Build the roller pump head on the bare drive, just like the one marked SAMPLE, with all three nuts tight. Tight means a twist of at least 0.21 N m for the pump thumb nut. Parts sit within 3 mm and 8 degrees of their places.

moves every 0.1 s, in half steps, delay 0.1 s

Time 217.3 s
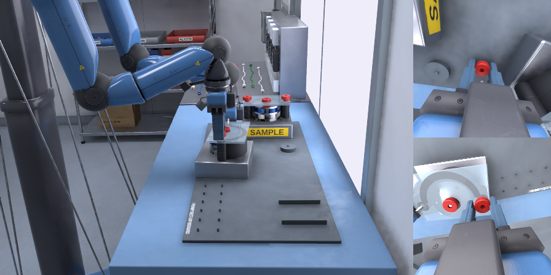C521 R499605528500600499487499401032e424564511 L510629577500600500495500400029e436563606

R487498491 L499482506499478502500
R526498488 L500486509499476502500
R560498487 L501486507500474500500
R551500496 L502488505500474500500
R516500508 L503490504500474500500
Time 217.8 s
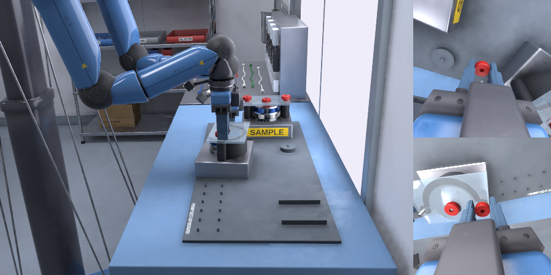C521 R506605527499600500487500401032e430563512 L510624579499600499520499402029e435563607

R469500514 L502488505500474500500
R434500512 L498488508500474500500
R445500504 L496486509500474500500
R482498491 L495488511500474500500
R534498485 L500490509500474500500
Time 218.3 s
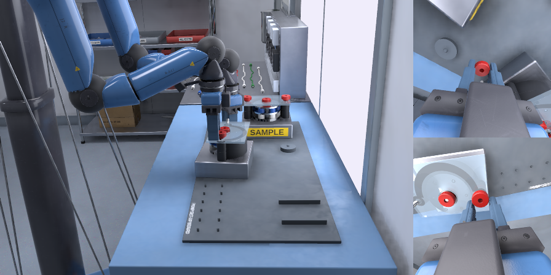C521 R497605527500600500488500401032e422564511 L509622581500600499542500409029e435563607

R567502486 L505492507500474500500
R555502496 L507492504500474500500
R519500507 L504490504502474501500
R467500513 L499488506502472501500
R434496512 L496486507500472500500
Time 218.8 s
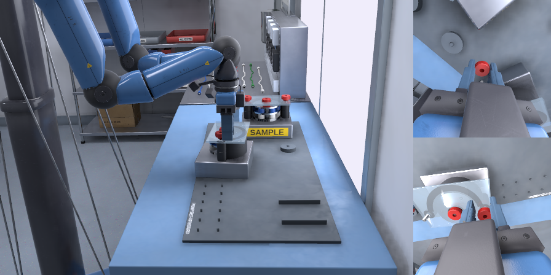C521 R504605527499600500487500401032e428563512 L511619582499600500564500423029e435563608

R443496503 L496486509498474499500
R482498491 L495488511498474499500
R534500485 L500492509500474500500
R568502489 L505492507502474501500
R557502497 L507492504502474501500
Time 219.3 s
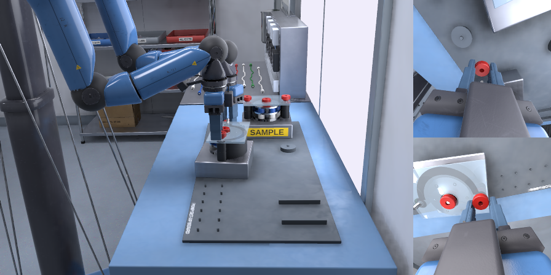C521 R503605527500600500488500401032e428563512 L510616585500600499581500442029e434563609

R518500509 L505492503500474500500
R466500515 L497488505500474500500
R432498511 L494486508500474500500
R441498502 L493486510500472500500
R480498490 L496488512500472500500
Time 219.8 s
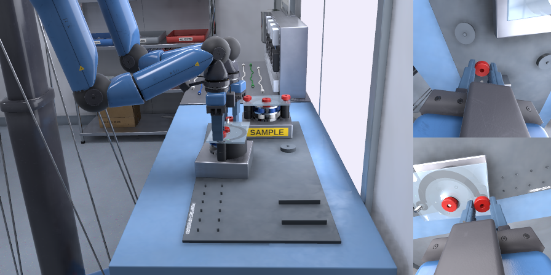C521 R497605528500600500487500401031e422564511 L511613586500600499593500464029e435563609

R533500487 L502490510500474500500
R568504489 L506492505500474500500
R557502497 L507492504500474500500
R518500509 L503492504500474500500
R466498515 L497490505500474500500
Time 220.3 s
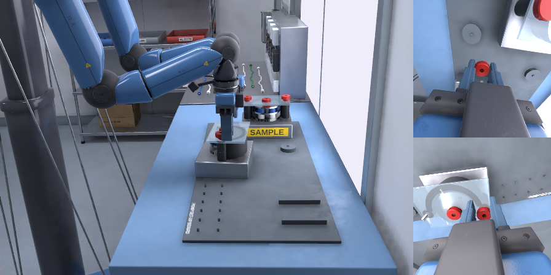C521 R506605527499600499487499401032e430563512 L512611588500600499600500491029e435563609

R432496511 L496486509500474500500
R442496505 L495484511500474500500
R479498492 L496488512500474500500
R534502485 L501492507500474500500
R568504489 L504492504500474500500
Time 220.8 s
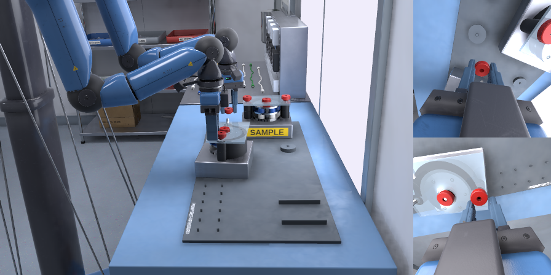C521 R499605527500600500488500401032e424564511 L510607591501600499599500514029e435563610

R557502497 L506492505500472500500
R518500509 L504490504502474501500
R466498515 L499488506502474501500
R431496513 L496486509500474500500
R440496504 L493486510498474499500
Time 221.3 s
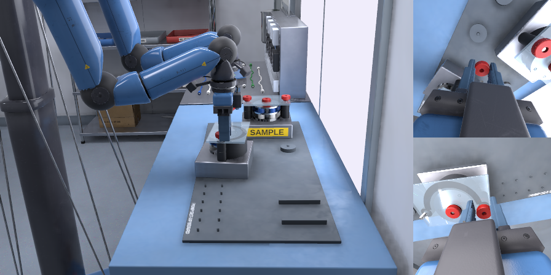C521 R500605528500600500487499401032e424564511 L512605592500600500592500539029e436563610

R479498492 L496488509498474499500
R533500487 L502490510500474500500
R568500489 L505492507502474501500
R557500497 L507494504502474501500
R518502509 L505492503500474500500
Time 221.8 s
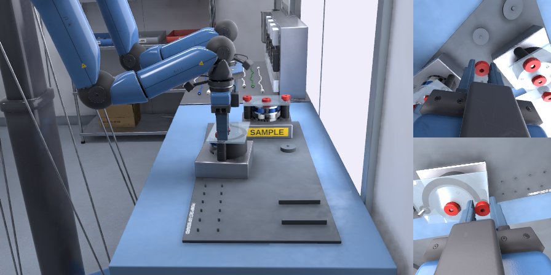C521 R506605527499600500487500401031e430563512 L512602595500600500580500561029e435563610

R464500514 L499488506500474500500
R430496510 L494486508500474500500
R442496505 L493484510500472500500
R482498491 L496486513500470500500
R534502485 L501494507500480500500
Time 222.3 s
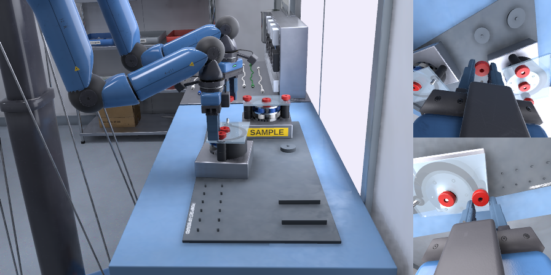C521 R496605527500600499487500401031e422564511 L511599597501600500561500580029e436563611

R568504489
R557502497
R518502509
R464500514 L498498499
R430496510
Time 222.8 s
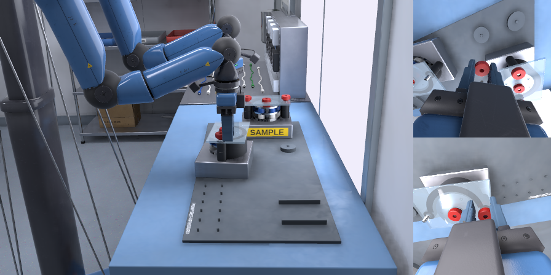C521 R504606527499600499487499401032e428563512 L513599596500600500558500581029e437563611

R443496503
R482498491
R533500487
R568504489 L505502498500500500500
R557502497
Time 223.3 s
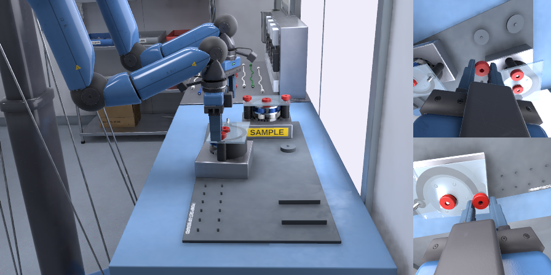C521 R503605527500600500488500401032e428563512 L511599598501600500558500581029e436563611

R521500508
R483498507
R462496501
R468496502
R488496501
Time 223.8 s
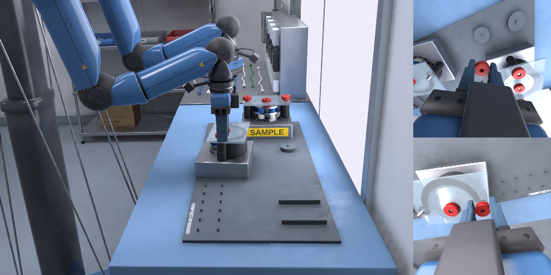C521 R501605527500600500487500401031e426564511 L512599597501600500558500581029e436563611

R500500500
L504502500
hold
hold
R497498501500500500491
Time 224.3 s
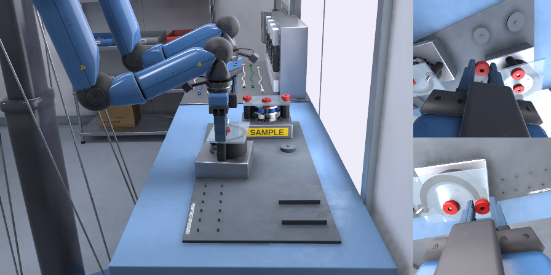C521 R502606527500600500487500401031e426564511 L513599597500600500558500581029e436563611

R497498501
hold
hold
hold
R500500500500500500491
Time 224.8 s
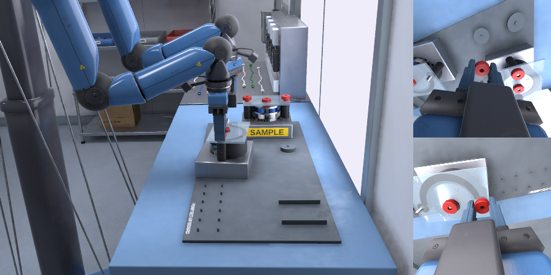C521 R501605527500600499487499401029e426564511 L512599597501600500558500581029e436563611

R500500500500520500500
R500500500500556500500
R500500500500580500500
R500500500500586500500
R500500500501588498500
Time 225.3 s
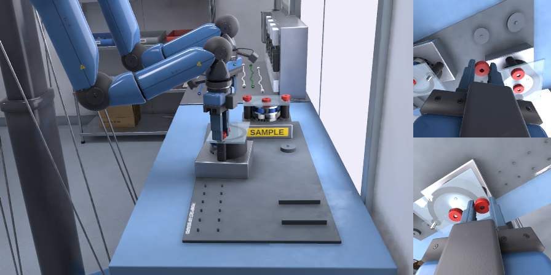C521 R501605528499600500439499421029e426564511 L512599597501600500558500581029e436563611

R500500500501588498500
R500500500500588500500
R500500500500588500500
R500500500501578498500
R500500500500560500500
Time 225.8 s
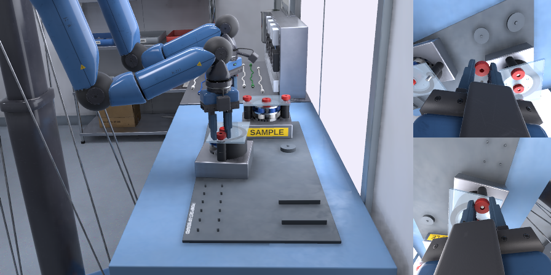C521 R502605528500600500401500489029e426564511 L512599597501600500558500581029e436563611

R500500500500542500500
R500500500500528500500
R500500500500518500500
R500500500500514500500
hold
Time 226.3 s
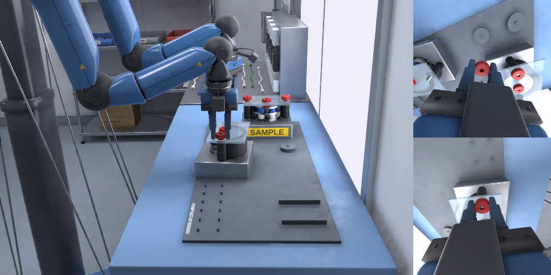C521 R502605528500600500401499513029e426564511 L512599597501600500558500581029e436563611

hold
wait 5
R500500500500502500514
R500500500500502500508
hold
hold
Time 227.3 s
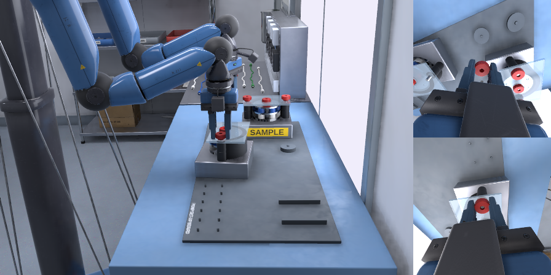C521 R502605528500600500401500515036e426564511 L512599597501600500558500581029e436563611

hold
hold
hold
hold
R500490500 L500500491500502500500
R500476500 L499500475500504500500
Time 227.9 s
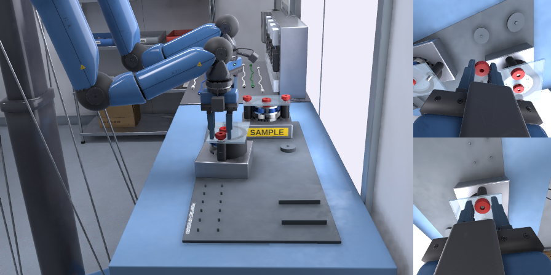C521 R502604528500600500401500515037e426564511 L512599596501600500559500581029e436563611

R489468490500490500500 L496500454500508500500
R468472471500470500500 L493500432500514500500
R449488455500452500500 L491500415500516500500
R440506446500442500500 L490502408498516499500
R436522444500438500500 L491502409498516499500
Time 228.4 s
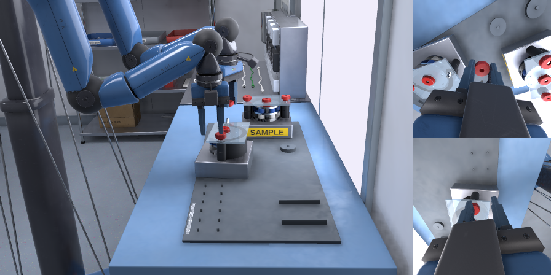C521 R492600520500600501401500483037e417565509 L511600577501600500568500573029e438562605

R440530446498440499500 L492502411500516500500
R457534461498454499500 L494502426500514500500
R478536480500478500500 L497500447497510501500
R494528495 L500500469497506501500
R500514500 L500500487
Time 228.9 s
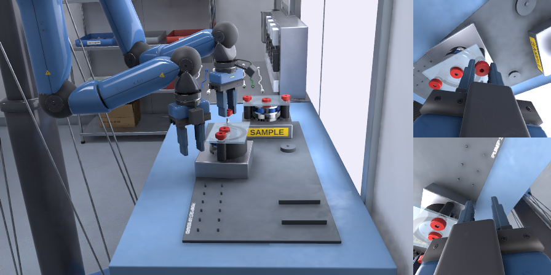C521 R482609511500600501412501452037e404566507 L509600559501600500576500565029e441560599

L499500497500502500500
hold
hold
hold
L499508502
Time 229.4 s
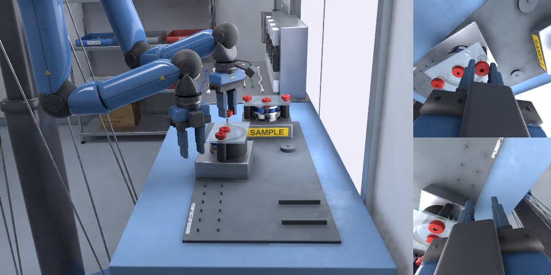C521 R482609511500600500412501452037e404566507 L509600559501600500577500564029e441560599

L500516504
L501520503
L500518500
L500510500
hold
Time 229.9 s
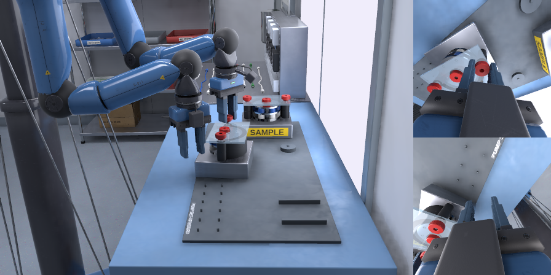C521 R482609511500600500412501452037e404566507 L509604559500600500577500564029e441560599

hold
hold
L500504500500550500500
L500504500500600500500
L502504501498616499500
L502504501498618499500
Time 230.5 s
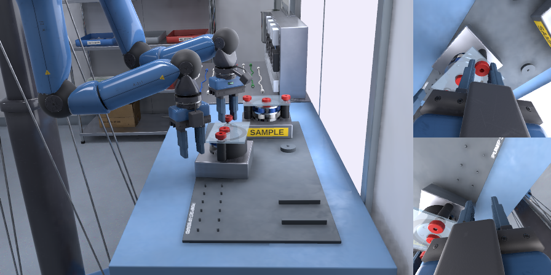C521 R482609511500600500412501452037e404566507 L509604559500600500598500522029e441560599

L502504501501618498500
L502504501501620498500
L502504501500620500500
L502504501500618500500
L502502501498620499500
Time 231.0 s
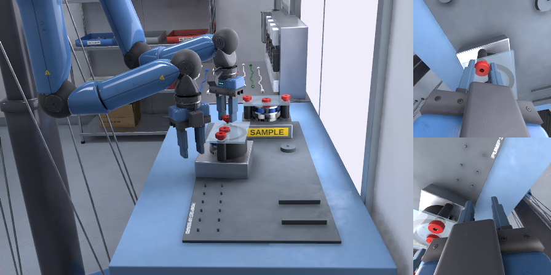C521 R482609511500600500412501452037e404566507 L508604559499600500563500422029e441560599

L502502501500620500500
L503502499500618500500
L503502499498618499514
L503502499500620500500
L503502499500610500500
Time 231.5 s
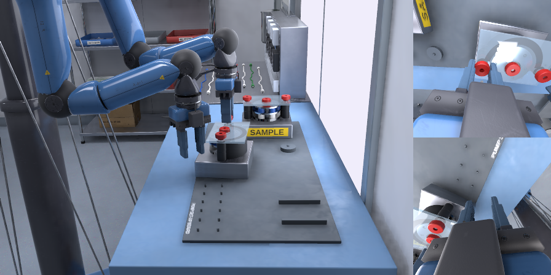C521 R482609511500600500412501452037e404566507 L508604560499600500457500410029e441560599

L503502499500570500500
L503502499500526500505
L500500500500504500491
hold
hold
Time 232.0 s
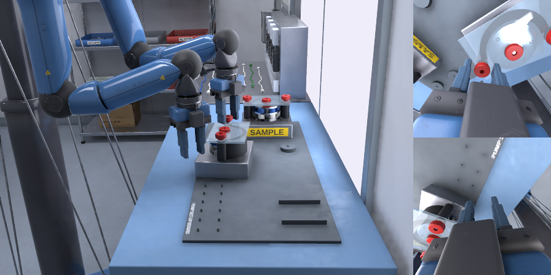C521 R483609511500600500412500452037e404566507 L508604560499600501424500435043e441560599

hold
L500500500
hold
hold
hold
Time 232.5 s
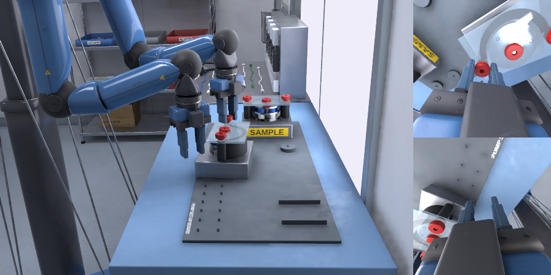C521 R483609511500600500412500452037e404566507 L508604560499600501424500435031e441560599

L494498513
L488498525
L482498518
L485498504
L511498474
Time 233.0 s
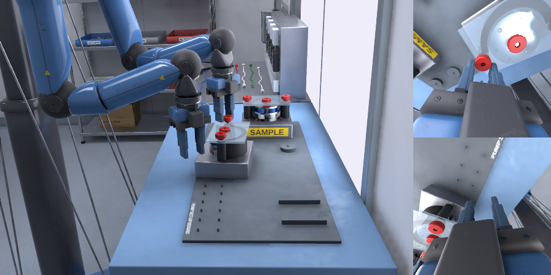C521 R483609511500600500412500452037e404566507 L505604563500600501424500435032e438562601

L535498451
R499500497500498500500 L536498462
L519500494
R499500497500500500500 L487500531
L461498552
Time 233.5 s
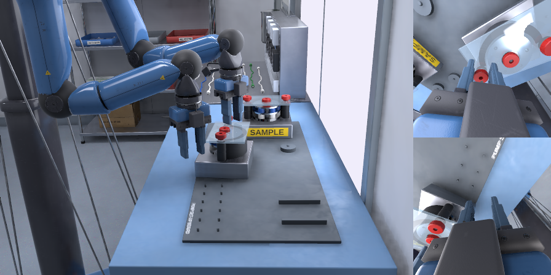C521 R483610510500600501412500452037e404566507 L510604558499600501424500435032e442560598

L463498540
L481500506
L513502469
L540502446
L538500459
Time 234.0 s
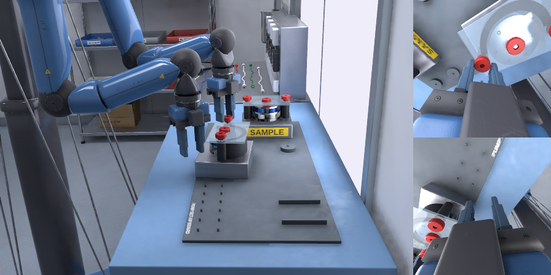C521 R482609512500600500412500452037e404566507 L509604559500600501424500435031e442560598

L519500494
L486500533
L459498556
L461500543
L480502508
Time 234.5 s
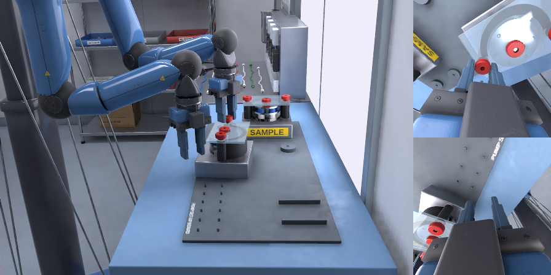C521 R482609510500600500412500452037e404566507 L505604563500600500424500435031e438562601

L514500467
L541500444
L540500460
L519498494
L484498532
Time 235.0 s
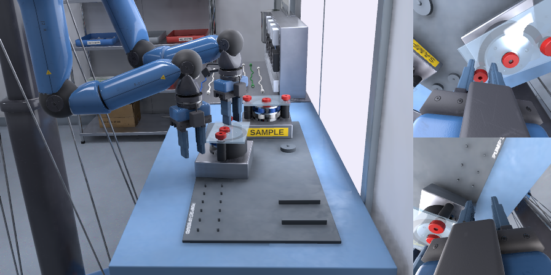C521 R483610510500600500412500452037e404566507 L512605557499600501424500435031e444559597

L458498553
L462498541
L480500508
L515500469
L542502447
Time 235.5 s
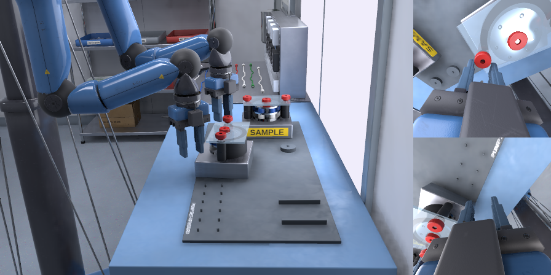C521 R482609512500600500413500452037e404566507 L506604562500600500424500435031e439561600

L540502460
L518500495
L483498534
L457496555
L461498543
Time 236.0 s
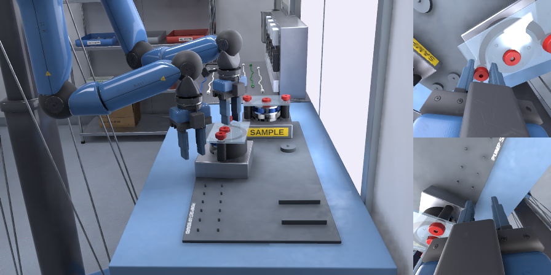C521 R483610510500600500412500452037e404566507 L507605561499600501424500435031e439561600

L480498508
L515500469
L542502447
L539500461
L520500496
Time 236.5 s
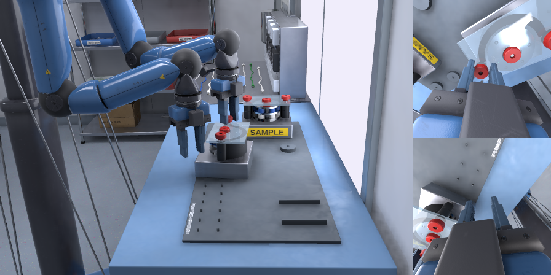C521 R483609511500600500412500452037e404566507 L511605557499600501424500435031e444559597

L486500533
L457498555
L459498542
L480500508
L515502469
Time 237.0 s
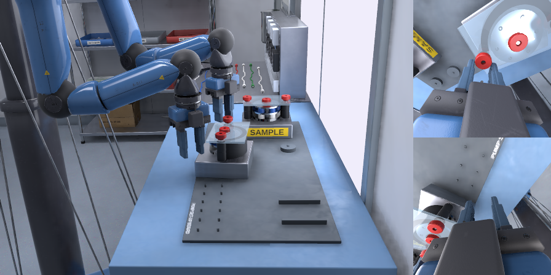C521 R482609512500600500412500452037e404566507 L505605563500600500424500435032e437562601

L542502447
L540500460
L521500495
L485500535
L457498557
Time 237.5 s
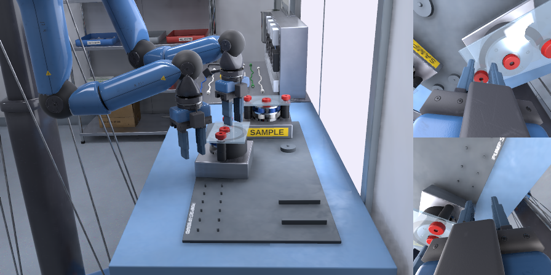C521 R483610510500600501412500452037e404566507 L510605558499600500424500435032e442560598

L460498545
L480500508
L516500468
L542500447
L539500461
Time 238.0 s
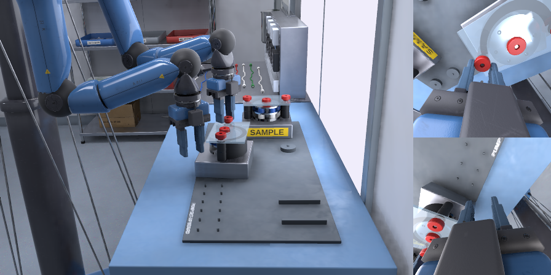C521 R482609512500600500412500452037e404566507 L509605559499600501424500435031e442560598

L520498496
L483498534
L457498555
L461498543
L480500508
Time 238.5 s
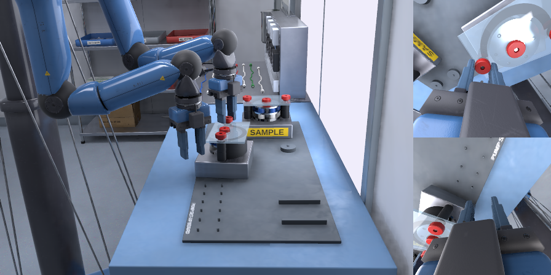C521 R482609511500600500412500452037e404566507 L505605563500600500424500435031e437562601

L516500468
L543500445
L540500460
L521500493
L491500518
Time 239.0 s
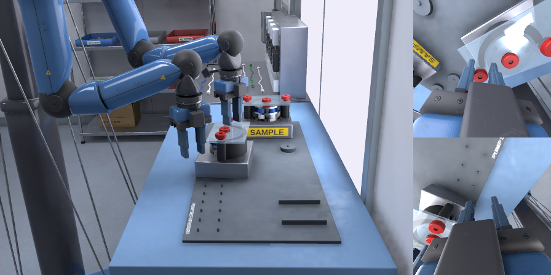C521 R483610510500600500412500452037e404566507 L512605557499600501424500435031e444559597

L472498526
L474500525
hold
L500500500
hold
